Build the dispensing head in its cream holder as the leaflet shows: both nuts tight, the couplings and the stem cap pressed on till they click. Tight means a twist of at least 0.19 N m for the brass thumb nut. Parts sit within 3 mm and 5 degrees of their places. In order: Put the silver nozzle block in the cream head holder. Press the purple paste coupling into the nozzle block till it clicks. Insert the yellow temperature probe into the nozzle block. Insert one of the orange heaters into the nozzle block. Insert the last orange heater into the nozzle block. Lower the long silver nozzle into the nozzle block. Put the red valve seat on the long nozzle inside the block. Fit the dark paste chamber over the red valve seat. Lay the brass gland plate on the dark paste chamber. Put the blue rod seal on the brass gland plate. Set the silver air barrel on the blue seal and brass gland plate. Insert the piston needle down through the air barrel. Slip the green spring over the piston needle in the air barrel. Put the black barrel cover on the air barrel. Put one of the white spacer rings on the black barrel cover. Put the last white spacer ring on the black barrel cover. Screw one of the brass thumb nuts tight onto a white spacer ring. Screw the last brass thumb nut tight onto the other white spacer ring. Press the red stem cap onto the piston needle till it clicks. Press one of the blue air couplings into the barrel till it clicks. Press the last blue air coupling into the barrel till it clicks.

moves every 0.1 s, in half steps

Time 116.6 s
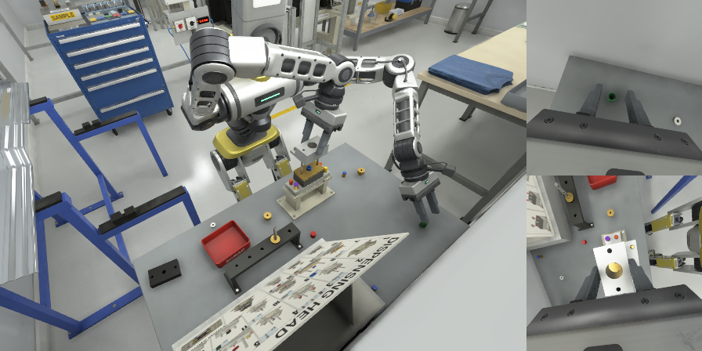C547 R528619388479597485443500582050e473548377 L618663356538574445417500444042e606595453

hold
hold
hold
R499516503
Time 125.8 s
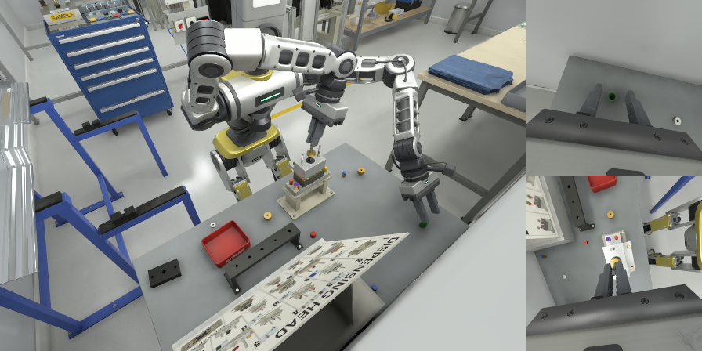C547 R528614387479597485444500583008e471545379 L618663356538574445417500444042e606595453

R500518500
R500536500
R500550500
R500554500
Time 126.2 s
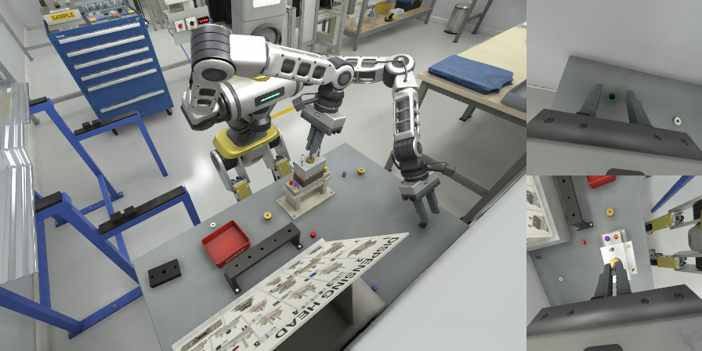C547 R528622387479597486444500583008e473547378 L618663356538574445417500444042e606595453

R500544500
R500528500
hold
R500502500
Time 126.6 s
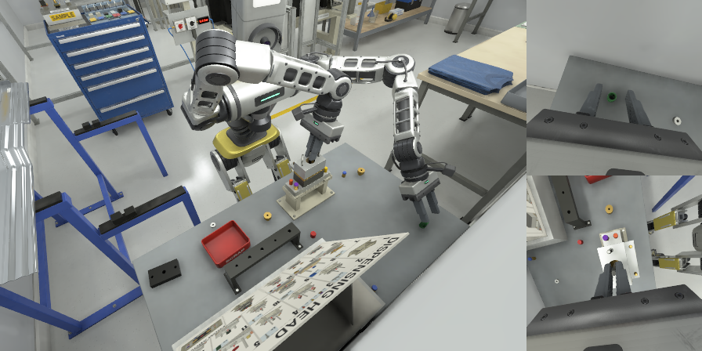C547 R528627387479597486443500582008e475549377 L618663356538574445417500444042e606595453

hold
hold
R500500500500500500510
hold
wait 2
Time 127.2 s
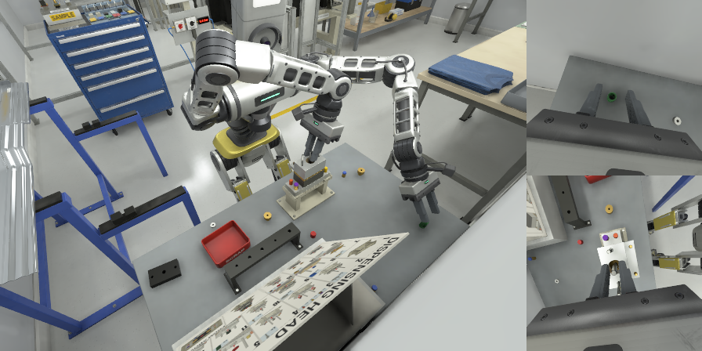C547 R528627387479597486443500582018e475549377 L618663356538574445417500444042e606595453

R500490500
R500472500
R497450497
R489434493500496500500
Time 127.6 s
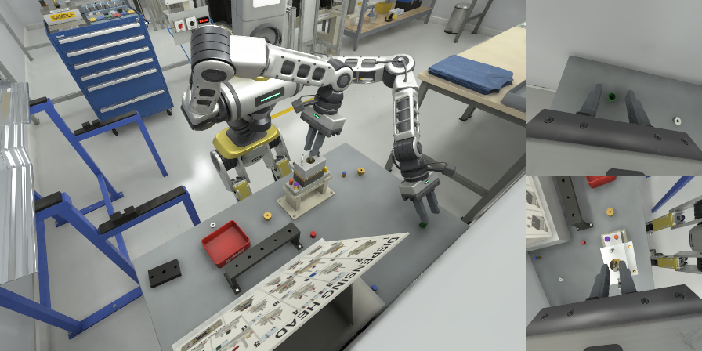C547 R528620387479597485443500582018e473547378 L618663356538574445417500444042e606595453

R467448481498488501500
R435484462499478503500
R415516450497470503500
R409532445497468503500
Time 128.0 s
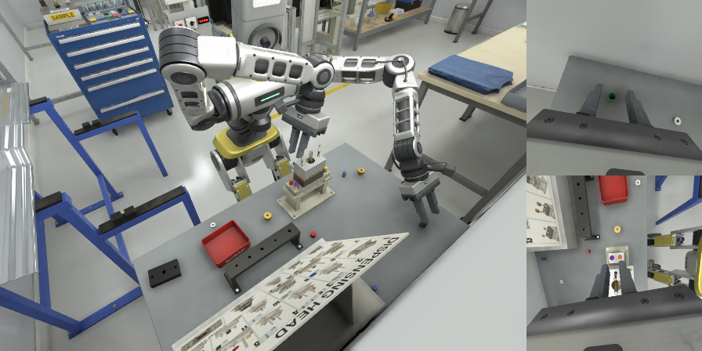C547 R514618378481596480430501571018e459546373 L618663356538574445417500444042e606595453

R410538447497468503500
R410540449497468505500
R410540449497468505540
R412540446497468503540
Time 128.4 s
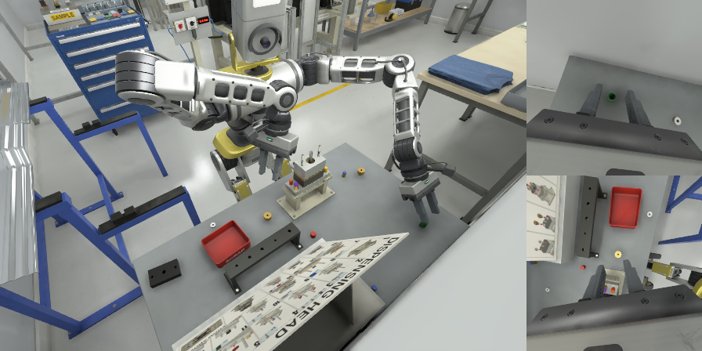C547 R495626367484595474415500552048e439551365 L618663356538574445417500444042e606595453

R412540446496468501540e392566471
R410540449494468502540e385592469
R410540447495468504536e381608483
R412542446495468504500e381618502
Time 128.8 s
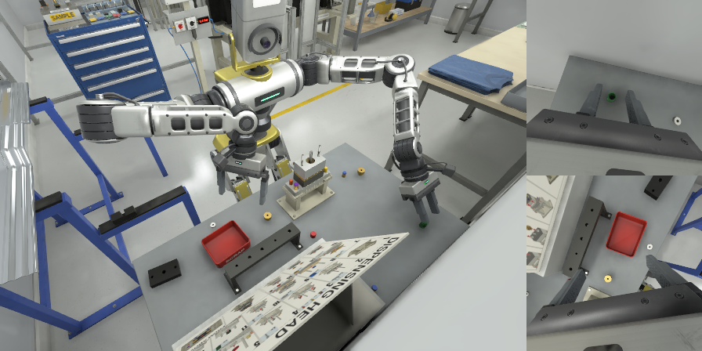C547 R478634357490594469406501533108e414570360 L618663356538574445417500444042e606595453

R412542448496470501500e380630526
R412540448496470501500e387640547
R412540446494468502500
R410540447494468502500
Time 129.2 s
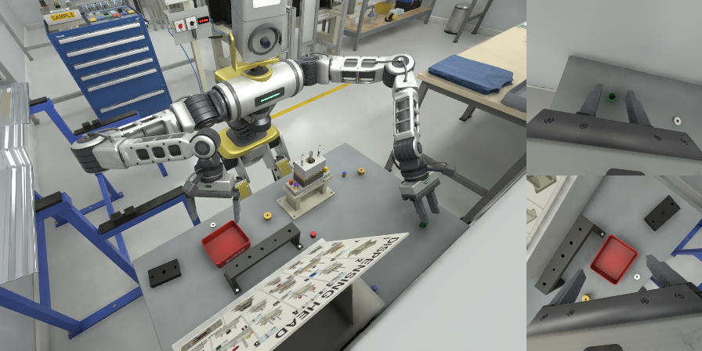C547 R458644344499593464400501507108e390599369 L618663356538574445417500444042e606595453

R410540449494470502500e435614600
R410540447494470502500e455592602
R407540446494470502500e469576600
R410542447496468499500e480562590
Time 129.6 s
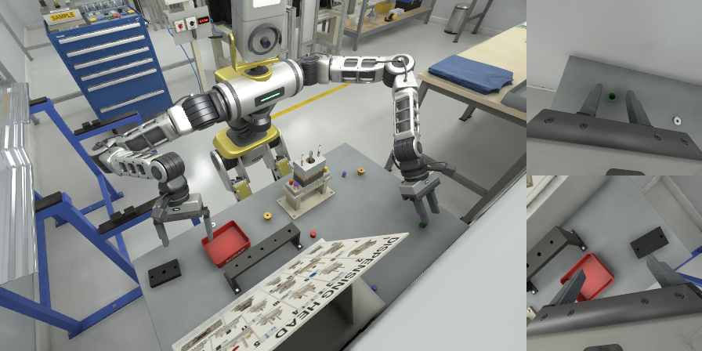C547 R439652333507592462401501484108e379621390 L618663356538574445417500444042e606595453

R410544449496468499500e488544575
R412546448494470500500e495532558
R425552457494472502500e499522542
R446558469496478501500e500514527
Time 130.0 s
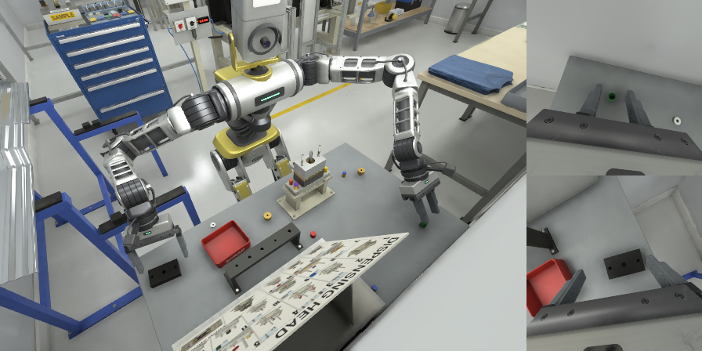C547 R423663323516591461407500462108e377628403 L618663356538574445417500444042e606595453

R467548481498486501500
hold
R497504497
hold
hold
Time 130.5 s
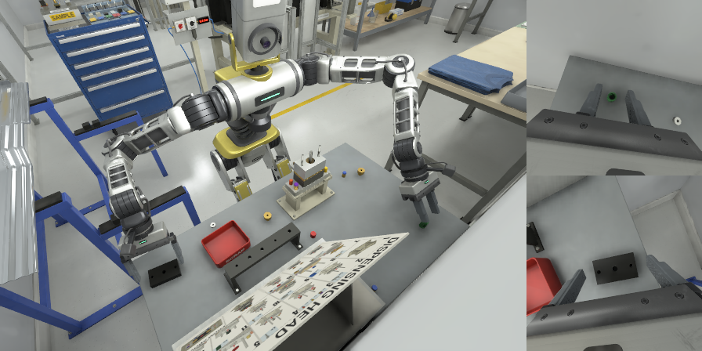C547 R420667321517591462409500459108e377629405 L618663356538574445417500444042e606595453

L499514498
L499528498
L500534500
L500526500
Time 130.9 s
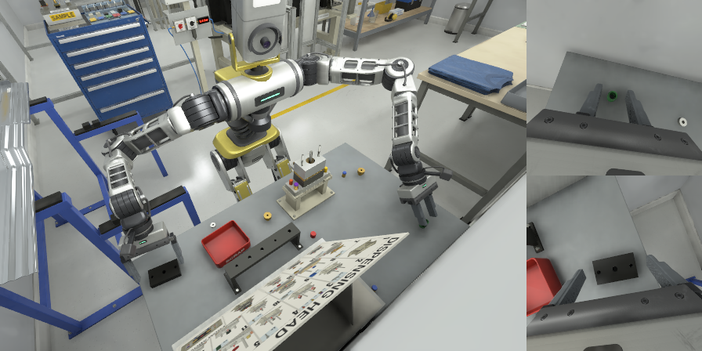C547 R420667321517591462409500459108e377629405 L618667356538574445417500444042e605598451

L500516500
hold
hold
hold
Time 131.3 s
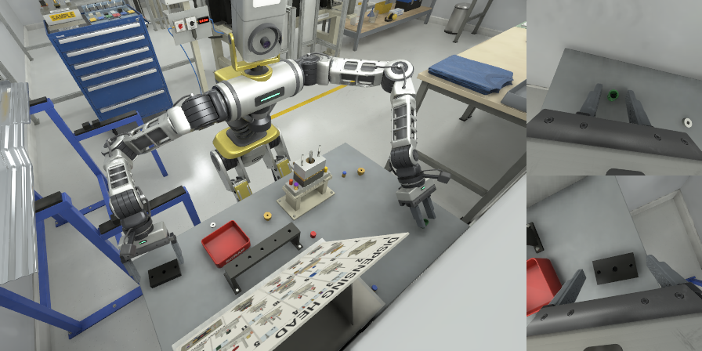C547 R420667321517591462409500459108e377629405 L618670356538574445417500444042e605599451

L500498500500498500460
L500500500500498500460
L498500501500500500479
L500500500
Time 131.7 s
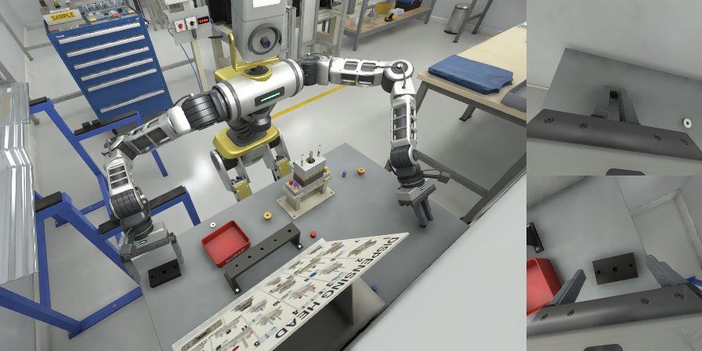C547 R420667321517591462409500459108e377629405 L617670356538574445418500443017e605599451

L500486500
L500460500
L490430503
L476412510e500446519
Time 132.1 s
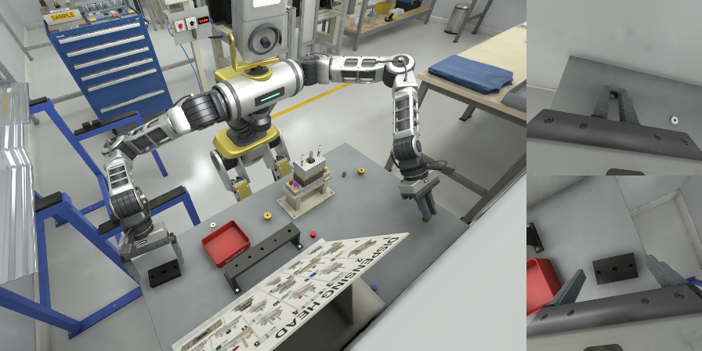C547 R420667321517591462409500459108e377629405 L616659356538574445418500443017e606595453

L457410516
L436420523
L421434529
L412446534
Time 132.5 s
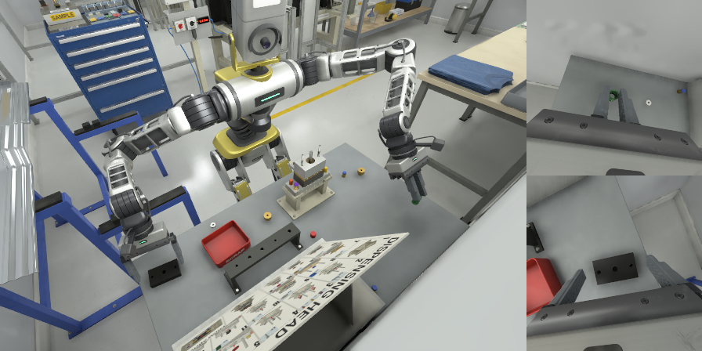C547 R420667321517591462409500459108e377629405 L604644360538574445418500443017e605585457

L408452535
L408454534e484458495
L405452532
L406454534
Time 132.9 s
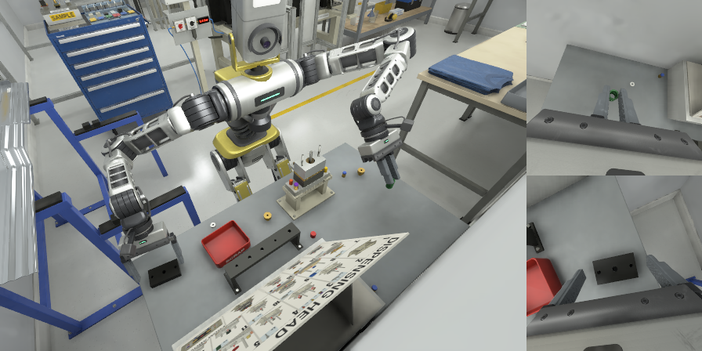C547 R420667321517591462409500459108e377629405 L582632368538574445418500443017e602577456

L406454534
L406454534
L406454534e462452479
L408454534e457450478
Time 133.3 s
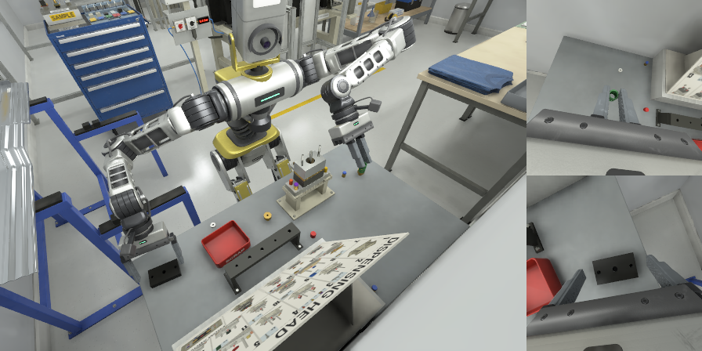C547 R420668321517591462409500459108e377629405 L562623375538574445418500443017e596568452

L408452534e455452477
L408452534e450454476
L407454536e444454476
L407458536e438454478
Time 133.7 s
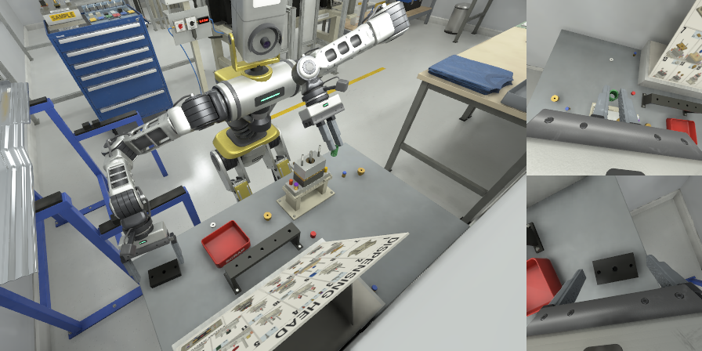C547 R420667321517591462409500459108e377629405 L545614382538574445418500443017e585558447

L415474531
L432500524
L456514514
L483510505
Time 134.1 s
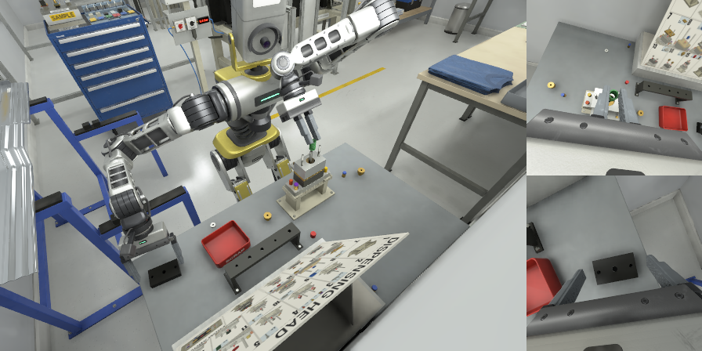C547 R420667321517591462409500459108e377629405 L530612387538574445418501443017e574553442

hold
hold
L500500500
L500502500
L500506500
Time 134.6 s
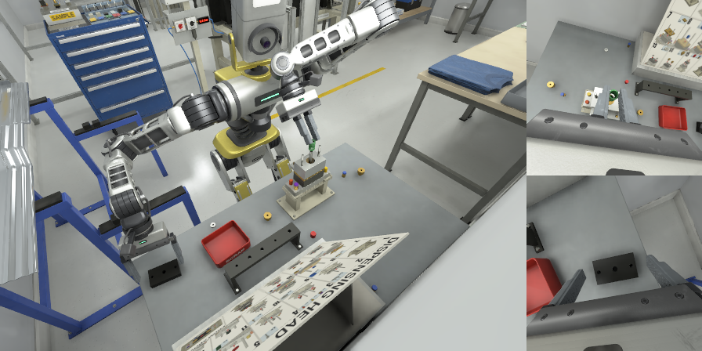C547 R420667321517591462409500459108e377629405 L529612387538574445418500443017e574553441

L500512500
L500516500
L500516500
L500510500
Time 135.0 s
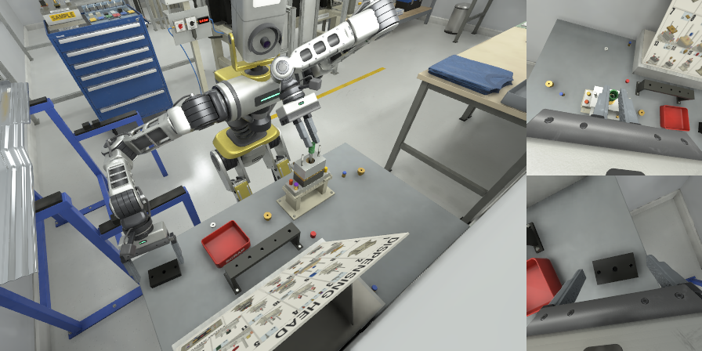C547 R420667321517591462409500459108e377629405 L530615387538574445418500443017e574553440

L500504500
hold
hold
L500518500
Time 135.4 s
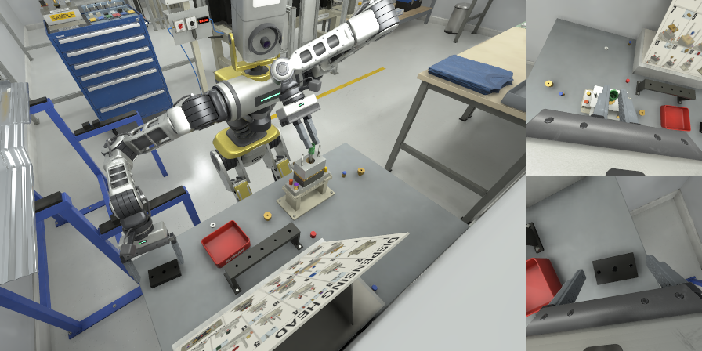C547 R420667321517591462409500459108e377629405 L530616387538574445418500443017e574554440

L500536500
L500550500
L500552500
L500542500
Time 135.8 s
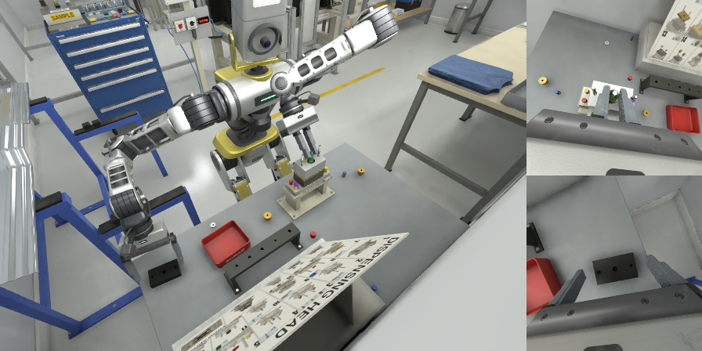C547 R420667321517591462409500459108e377629405 L530625387538574445418500443017e573557436

L500528500
L500514500
hold
hold
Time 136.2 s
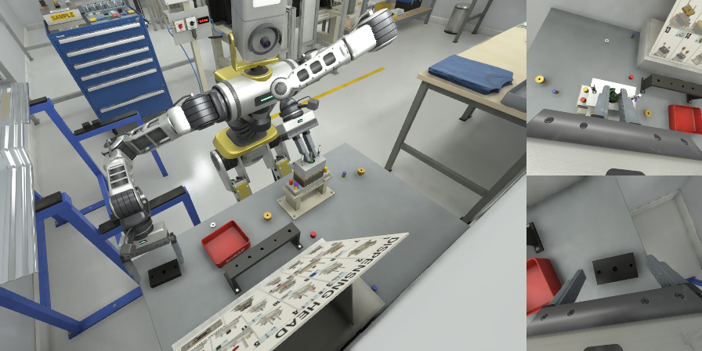C547 R420667321517591462409500459108e377629405 L530629387538574445418500443017e572558434

L500502500500500500511
hold
L500500500
hold
L500486500
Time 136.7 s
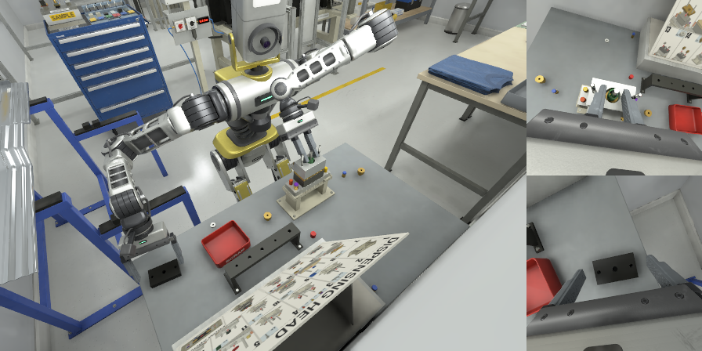C547 R420667321517591462409500459108e377629405 L529629387538574445418500443028e572558434

L501464497e505484522
L516458484503500503500e522488529
L541472464508500506500
L560498445513500508500
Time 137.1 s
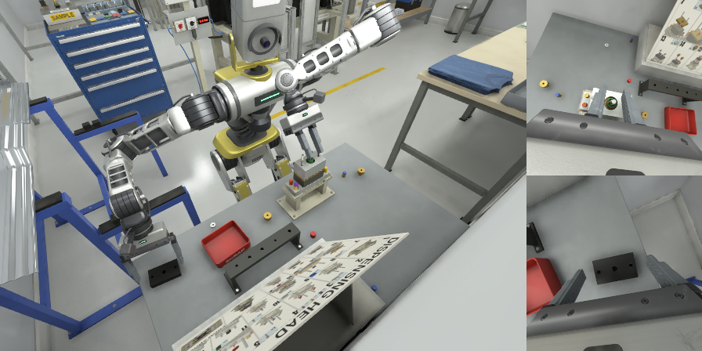C547 R420667321517591461409500459108e377629405 L532622385537576446418500443028e577557439

L567526439516500510500
L566540437514500510514
L566546437513500508500
L569546438513500508500
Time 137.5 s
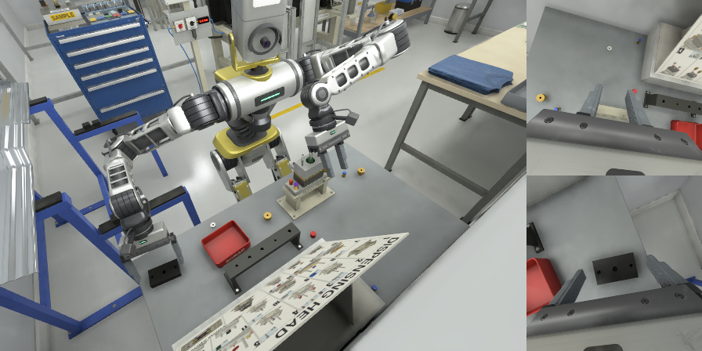C547 R420667321517591462409500459108e377629405 L548629370531584456418500443042e586568438

L569544438514500510500
L567544439514500510500e512542486
L567546439513500508500e504540480
L560552439511500509500
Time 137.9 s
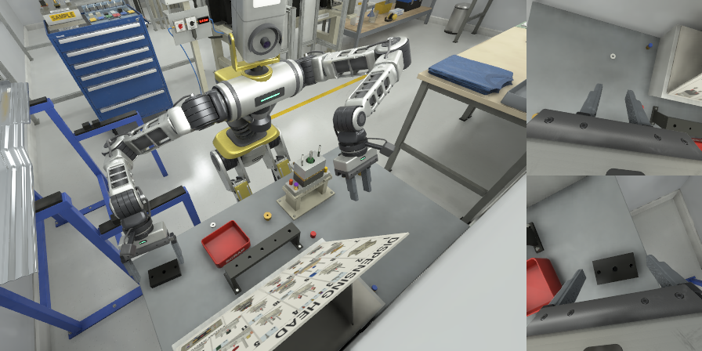C547 R420667321517591462409500459108e377629405 L563639357524591466418500443042e589577435

L556558440511500509500
L549568444511500507500
L542576449511500507500
L535582451508500506500
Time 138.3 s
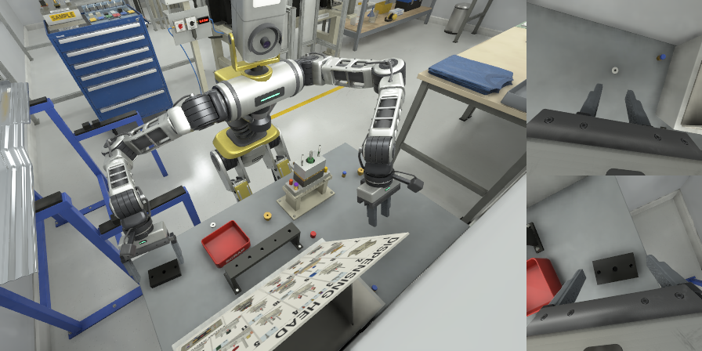C547 R420667321517591461409500459108e377629405 L574653346518595474418500443042e587589428

L530584455508500504500
L522574464506500505500
L514554472503500503500
L507532483
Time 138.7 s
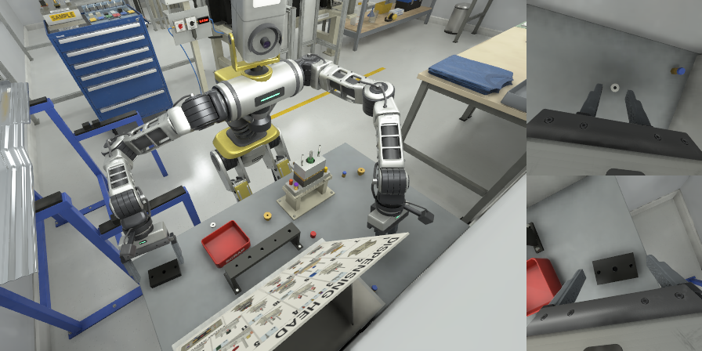C547 R420667321517591462409500459108e377629405 L580667339515596478418500443042e580602420

L499512492500500500500
hold
hold
L500500500
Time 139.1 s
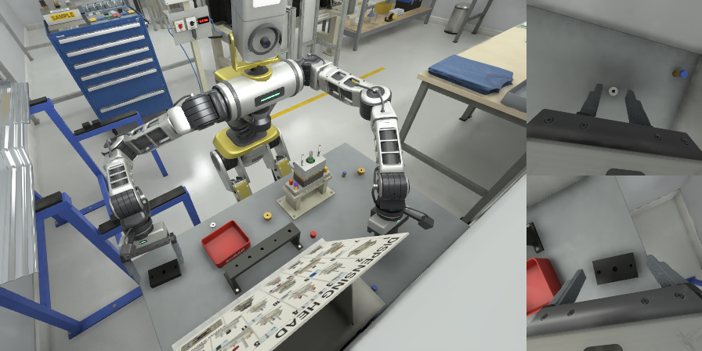C547 R420667321517591462409500459108e377629405 L580670337515597479418500443042e579603419

R500508500
R503524501
R503536501
R503536501
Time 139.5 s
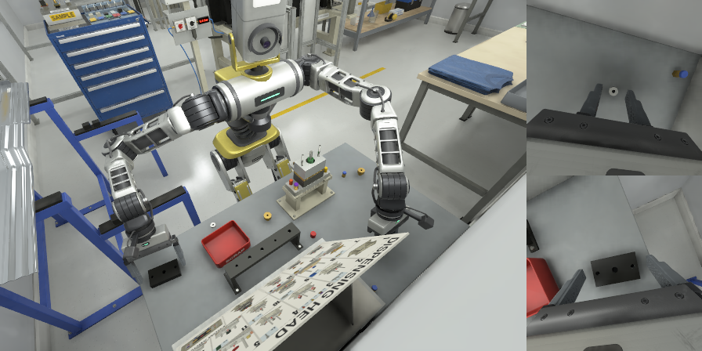C547 R421672321517591462409500459108e377629405 L580670337515597479418500443042e579603419

R501526502e502510506
hold
hold
hold
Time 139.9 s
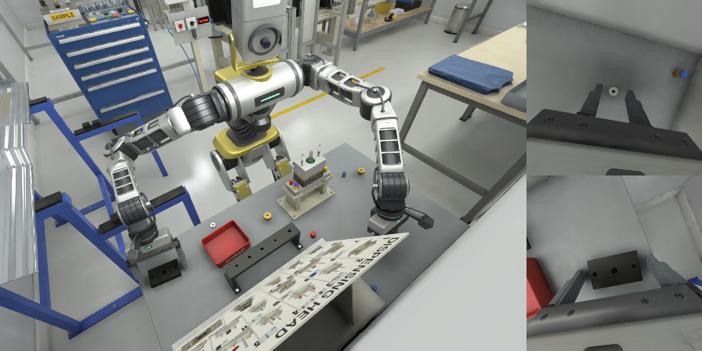C547 R421675321517591462409500459108e377630406 L580670337515597479418500443042e579603419

R500500500499500498460
R500500500499500498460
R500500500500500500460
R500500500500500500490
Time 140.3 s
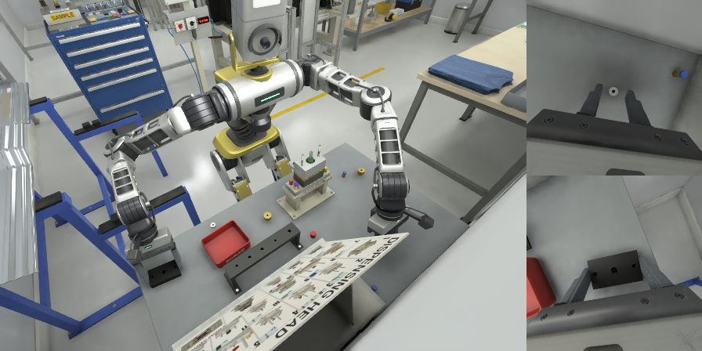C547 R421675321518590461409500459084e377630406 L580670337515597479418500443042e579603419

R502484499500500500490
R506458500500500500490
R525436505
R551426515500498500500e502488472
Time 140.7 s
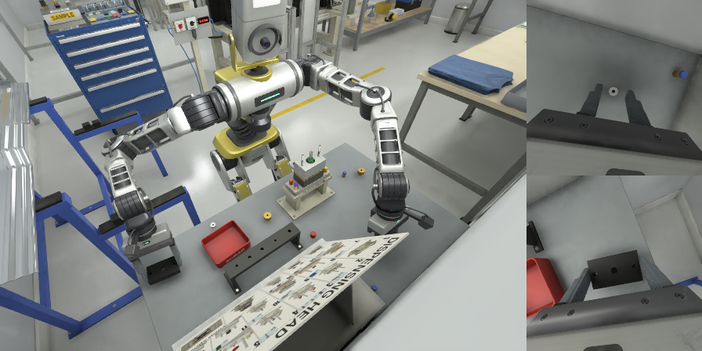C547 R423668322518591461409500459084e377628405 L580670337515597479418500443042e579603419

R574430521500496500500e504484459
R589442524500496500500e505476448
R596452526500496500500e508466439
R598454525500496500500e513456429
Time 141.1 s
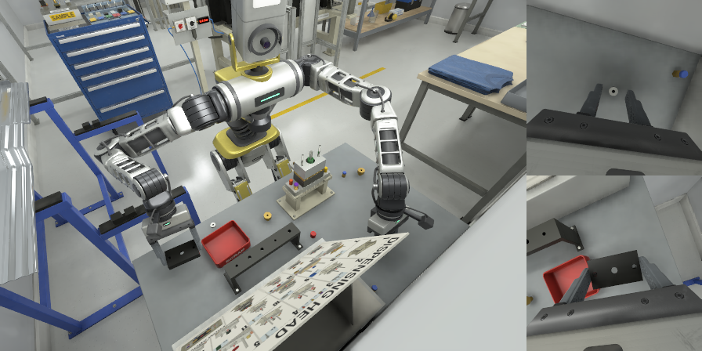C547 R441655327518590462410500457084e378623394 L580670337515597479418500443042e579603419

R596454526500494500500e521448422
R597454528
R597454528500496500500
R597454528502496499500
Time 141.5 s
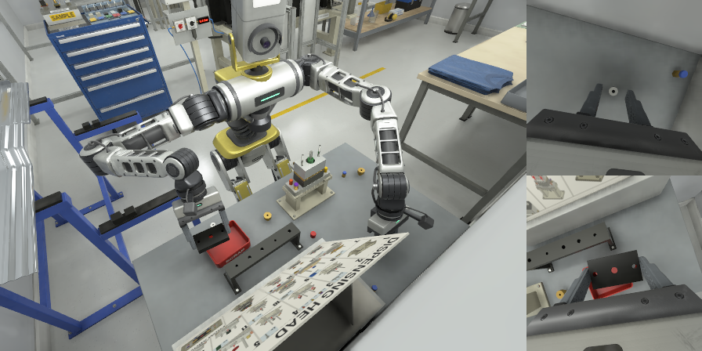C547 R459646333519591462411499454084e384609377 L580670337515597479418500443042e579603419

R596452532501494497500
R592452540
R585452550499496498500e568410449
R576452562500496500500
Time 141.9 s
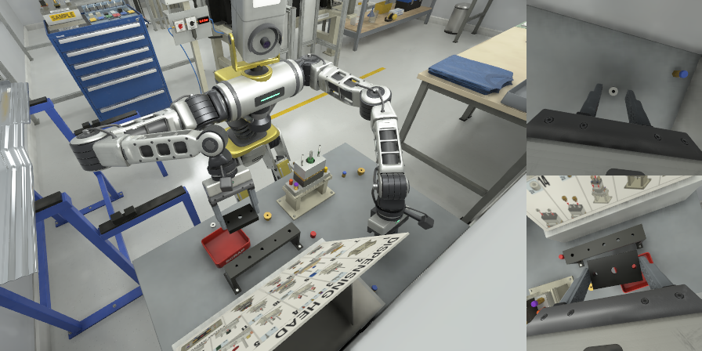C547 R481635342521591463413500451084e397590363 L580670337515597479418500443042e579603419

R569452571500494500500
R564454576
R563454579500496500500
R563452581500494500500e582418499
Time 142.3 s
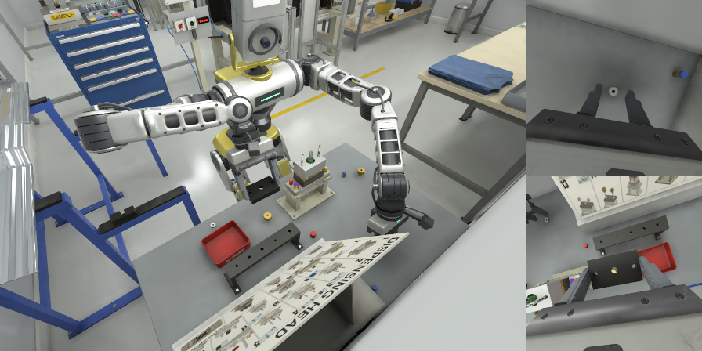C547 R493626356521591464414500449084e414573358 L580670337515597479418500443042e579603419

R562452581e580422508
R561452579501496497500e581428518
R563454579501496497500e583434524
R563456581500494500500e586438532
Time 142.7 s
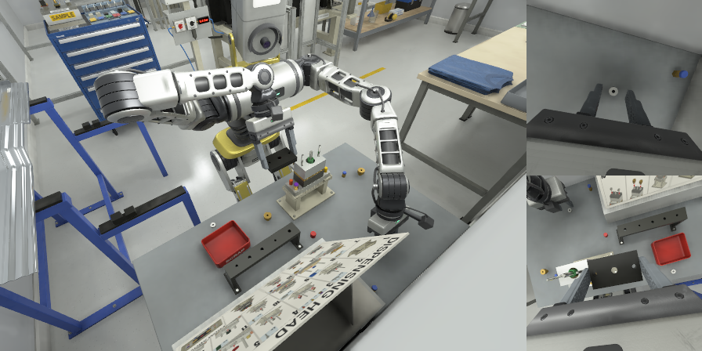C547 R506617374523591464416500446084e432557362 L580670337515597479418500443042e579603419

R557474574500494500500e579452531
R546500559e566468523
R528512535501498497500e544484513
R513508515
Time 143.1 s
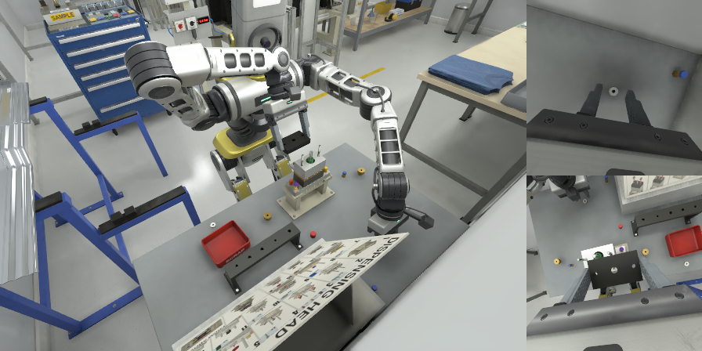C547 R517614389524591465417499444084e446549368 L580670337515597479418500443042e579603419

R503502503
hold
hold
R515500495
